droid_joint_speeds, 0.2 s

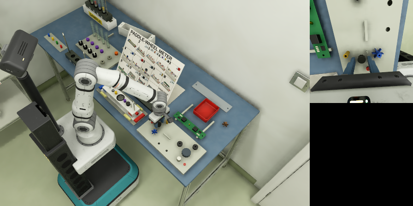R joints 44 7 121 0 51 -134, 347 -281 20, 0 0 -100, -100 0 0, 37. Torso joints 352. Base. Camera -207 -819 1356, 39 40 -83, 72 -69 0

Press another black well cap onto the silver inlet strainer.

[0.00, 0.02, 0.01, 0.00, -0.04, 0.00, 0.66, 0.000, 0.000, 0.000, 0.00]
